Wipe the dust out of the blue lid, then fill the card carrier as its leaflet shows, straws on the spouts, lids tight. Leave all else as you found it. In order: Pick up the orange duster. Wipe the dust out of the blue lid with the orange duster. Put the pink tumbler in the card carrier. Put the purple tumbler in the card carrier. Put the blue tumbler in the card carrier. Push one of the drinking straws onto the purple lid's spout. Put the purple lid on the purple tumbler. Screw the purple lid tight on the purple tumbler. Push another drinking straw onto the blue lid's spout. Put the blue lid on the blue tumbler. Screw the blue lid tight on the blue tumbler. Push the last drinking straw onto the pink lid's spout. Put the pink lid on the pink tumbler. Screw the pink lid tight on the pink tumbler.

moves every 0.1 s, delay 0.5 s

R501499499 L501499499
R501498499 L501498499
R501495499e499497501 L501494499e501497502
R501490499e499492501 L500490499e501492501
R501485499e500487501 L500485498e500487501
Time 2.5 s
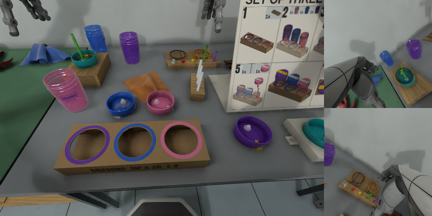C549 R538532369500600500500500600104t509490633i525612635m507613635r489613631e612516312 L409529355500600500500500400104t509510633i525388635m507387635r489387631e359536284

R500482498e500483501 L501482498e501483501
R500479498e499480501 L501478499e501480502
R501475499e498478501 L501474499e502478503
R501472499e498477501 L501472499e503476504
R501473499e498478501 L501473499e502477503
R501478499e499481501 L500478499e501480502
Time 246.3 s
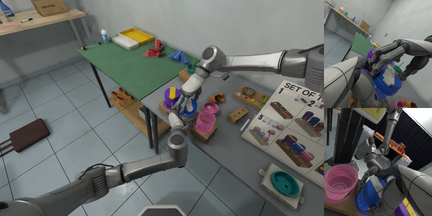C549 R533619360500600499418499443080t511504634i529600635m509601635r488547560e606543319 L532629360568530567570500429070t511495633i527409636m508408636r489454560e438633277

R498472498i498500500m498501500r501499507 L483488483t500502500r500501506e485504494
R498464498i499497500m499497500 L482479482t500499500i500499500r500501505e486502497
R499460498r500500503 L483469482r500501504e489501498
R499464499t500501500m500498500 L483459483e494499501
R499473499499498500500 L484453483e498498505
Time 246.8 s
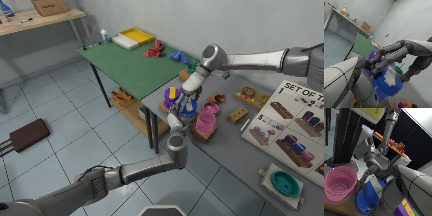C549 R532615360500600499417499444097t510496634i527609636m508609636r489544566e607540319 L529628357567530568571500430086t510501633i526399635m507399635r489455565e436634274

R499485499499488500500r500500501 L485451484e502496508
R499495499500476499500 L486453485e505495509
R498499500500464499500 L488462489e506496509
R498499499500455500500 L491474492e505497508
R498500499500451500500 L495486495
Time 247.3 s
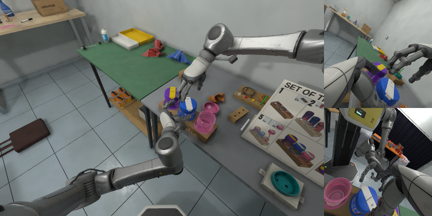C549 R532599360500600500418500443093t510496634i526606636m507606636r489544571e608532317 L521613349567530568571499430086t510500633i526398635m507398635r489456571e431634273

R498500498500451499500e455494516
R498499498500451498500
R499499498501452499500e463487509
R499499499500459499500e469482504
R500499499500468499500e473478502
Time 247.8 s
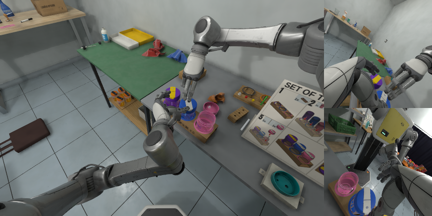C549 R533596360499600499470499405093t510497634i526606636m507606636r490544571e593531325 L515594343567530568571499430086t510500633i526398635m507398635r489456571e433633277

R500499499500481499500
hold
hold
hold
L500499499 B499497498
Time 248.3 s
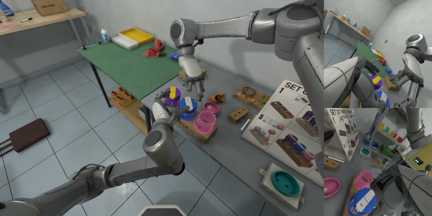C549 R532596360499600499545499411093t510497634i526606636m507606636r490544571e577522328 L515594343567529568571500430086t510500633i526398635m507398635r489456571e433633277

B495489493
B491477486
B486466478
B481456472
B477448467
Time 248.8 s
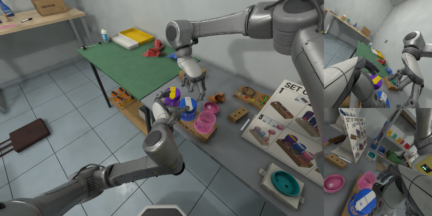C549 R532596360500600499550499414093t510497634i526606636m507606636r490544571e575521328 L515594343567529568571500430086t510500633i526398635m507398635r489456571e433633277

B475442464
B474440462
B475441462
B476445464
B478450467
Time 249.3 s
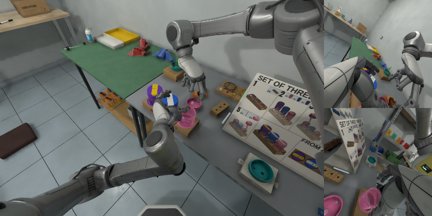C549 R533596359500600499550499414093t510497634i526606636m507606636r490544571e572521329 L516594343567529568571499430086t510500633i526398635m507398635r489456571e431633277

B482458473
B487468480
B492480487
hold
hold
